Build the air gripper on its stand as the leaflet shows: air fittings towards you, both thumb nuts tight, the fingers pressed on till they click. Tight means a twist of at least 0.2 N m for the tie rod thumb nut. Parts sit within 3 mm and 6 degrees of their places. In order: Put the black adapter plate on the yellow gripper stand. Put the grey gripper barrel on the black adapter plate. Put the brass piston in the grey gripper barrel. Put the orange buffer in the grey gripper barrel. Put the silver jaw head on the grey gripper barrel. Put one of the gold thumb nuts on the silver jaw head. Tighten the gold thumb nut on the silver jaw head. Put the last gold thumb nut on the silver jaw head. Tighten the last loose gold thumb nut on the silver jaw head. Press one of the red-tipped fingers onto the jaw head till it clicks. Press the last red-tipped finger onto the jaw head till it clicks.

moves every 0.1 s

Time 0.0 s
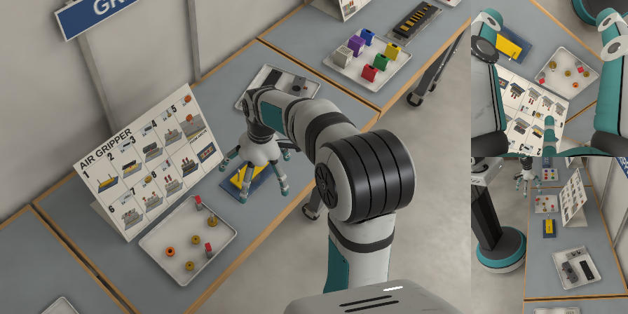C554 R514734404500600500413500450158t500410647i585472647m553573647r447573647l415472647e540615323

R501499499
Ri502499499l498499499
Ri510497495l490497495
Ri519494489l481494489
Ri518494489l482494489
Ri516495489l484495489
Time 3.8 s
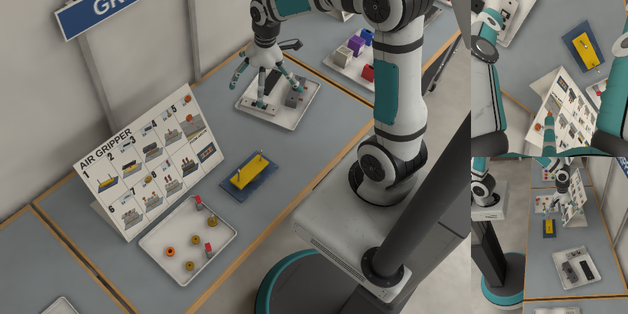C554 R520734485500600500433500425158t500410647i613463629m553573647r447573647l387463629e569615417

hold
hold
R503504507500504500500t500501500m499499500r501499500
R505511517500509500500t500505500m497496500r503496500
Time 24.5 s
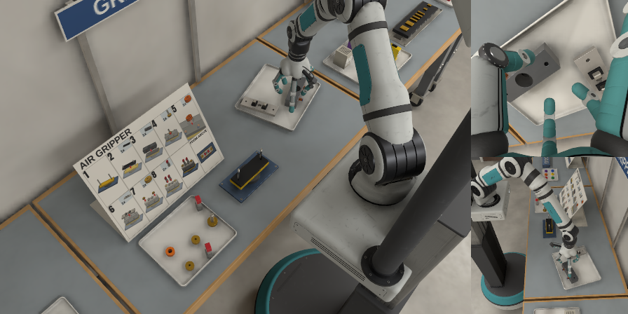C554 R552785530500600498408501539068t500458647i612463630m525533647r475534647l387464629e569647462

R520511538502496500500
R513507524502497499500
R505502511
R501500503
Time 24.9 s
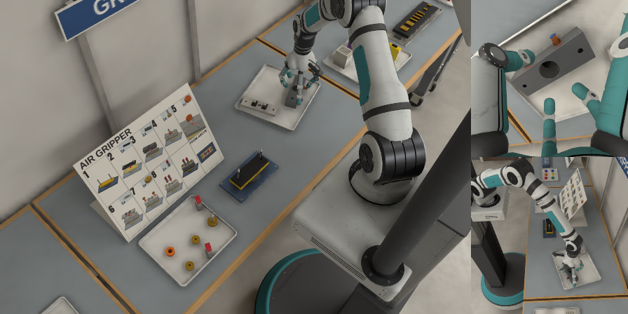C554 R557788540500600499406501535068t500458647i612463630m525533647r475534647l387464629e572655468

hold
hold
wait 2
R499499498
hold
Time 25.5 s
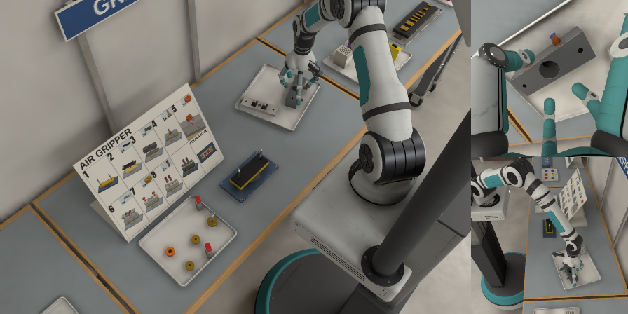C554 R557788540501600500407501536068t500458647i612463630m525533647r475534647l387464629e571655468

hold
hold
R500505499
R500512499500499501500
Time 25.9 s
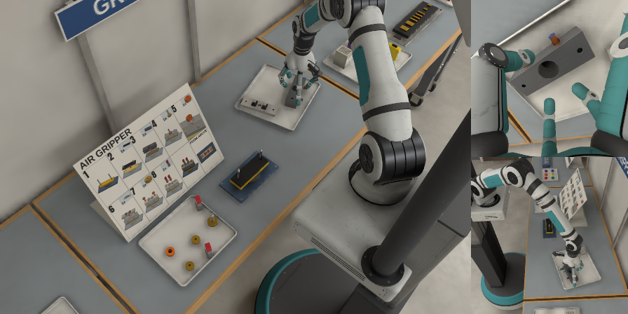C554 R556789540501600500407501536068t500458647i612463630m525533647r475534647l387464629e571655468

R500518499
R500518500
R500514499
R500507499501500500500
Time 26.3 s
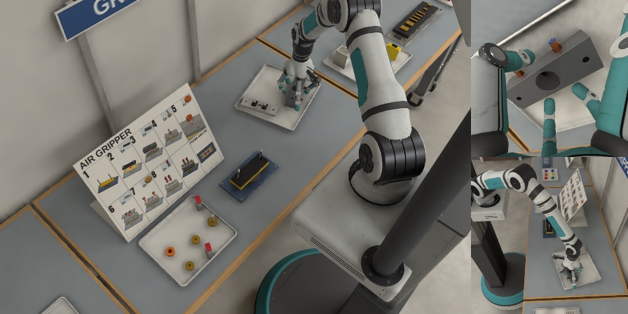C554 R556797540500600499406500535068t500458647i612463630m525533647r475534647l387464629e571660471

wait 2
R500499499
hold
Rt500502500i501500499m499499500r501499500
Rt500505500m497496500r503496500
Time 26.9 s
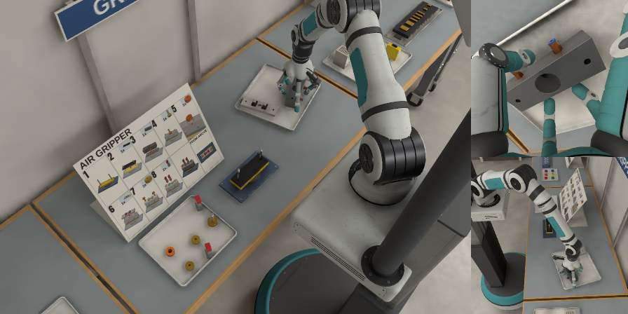C554 R556798540500600500406500535067t500458647i612464630m524533647r475534647l387464629e571661471

Rt500505500
Rt500505500m497496500r503496500
Rt500505500m497496500r503496500
Rt500505500m497496500r503496500
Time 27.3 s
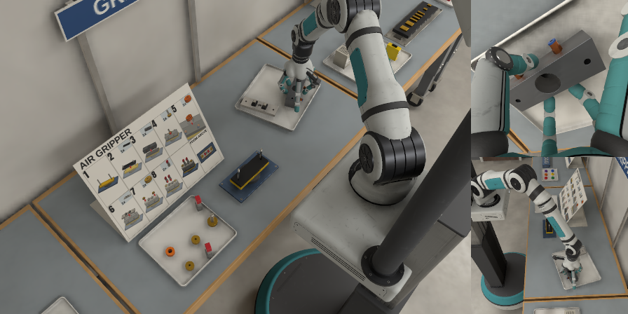C554 R556798540500600500406500535056t500464647i611464631m521529647r478530647l387464629e571661471

Rt500505500m497496500r503496500
Rt500505500m497496500r503496500
Rt500505500m497496500r503496500
Rt500500499m499500500r503496500
Rt500506497m497496498r502497498
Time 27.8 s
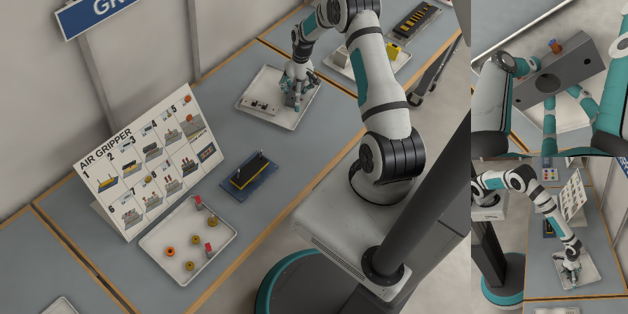C554 R556797540500600500406500535047t500469647i611464631m518526647r482526647l387464629e571661471

Rt500515493i499500500m493489494r506490495l504501504
Rt500524489i496501503m489482491r510484491l506502505
Rt500526487i494502505m489481490r511482490
Ri495502504m491482491r509483491l506502505
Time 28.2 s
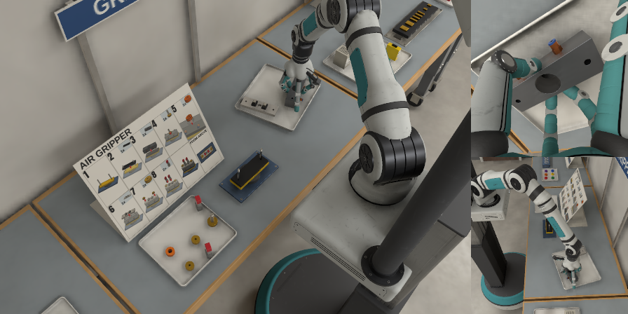C554 R556798540500600500406500535041t500470646i603466637m513524645r487524645l393465634e571661471

Ri497501502m494482491r506482492l506502505
Ri498501501m495481491r505482492l506502504
Rr504482492l506502504
Rm496481491l506502504
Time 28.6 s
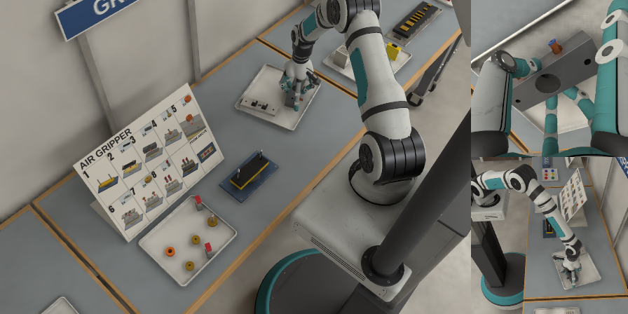C554 R556798540500600500406500535040t500470646i596469642m513524645r487524645l400467639e571661471

R500498498i503499498m496480491r503481492l507502504
R499493497
R497485493500501500500m497480491r502481492l506502504
R492475481500502500500m498480491l506502503
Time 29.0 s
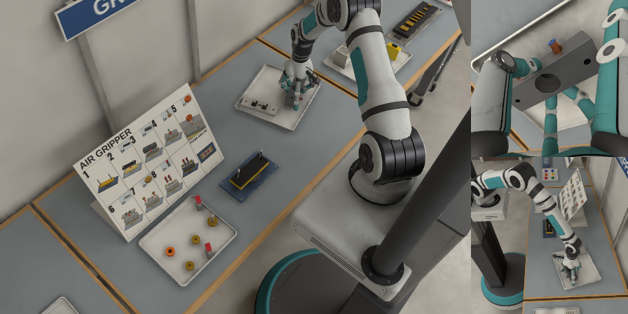C554 R555794538500600500407500536040t500470646i597469642m514524645r486524645l406469643e570659470

R486467468500504500500
R479466456500505500500m499479492r502481492l502501501
R474468448500506500500r501481492l501500500
R472473443500507500500
